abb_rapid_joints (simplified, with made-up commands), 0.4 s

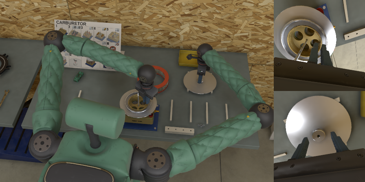R joints 96 56 -97 95 93 -87 130, 823 -392 51, 0 0 -100, 100 -3 0, 62. L joints 108 17 -91 123 -74 85 -104, 491 -125 165, 1 2 -100, -49 -87 -2, 9. Torso joints 528. Base. Camera -575 -334 1512, 63 15 -76, 21 -98 -2
T_ROB_R: MoveAbsJ [95.9,56.1,-97.0,95.0,92.6,-87.4,130.3], v10, fine, tool0;
T_ROB_R: g_MoveTo 62.3;
T_ROB_L: MoveAbsJ [107.8,17.0,-91.1,123.1,-74.3,85.2,-104.1], v10, fine, tool0;
T_ROB_L: g_MoveTo 9.1;
Set_torso [527.6];
Set_base [0.0,0.0,0.0];

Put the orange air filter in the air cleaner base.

T_ROB_R: MoveAbsJ [95.8,56.1,-97.0,95.1,92.6,-87.4,130.3], v10, fine, tool0;
T_ROB_L: MoveAbsJ [108.4,20.6,-95.7,113.2,-74.6,84.6,-87.3], v300, fine, tool0;
T_ROB_L: g_MoveTo 47.2;
Set_base [0.0,-0.1,0.0];
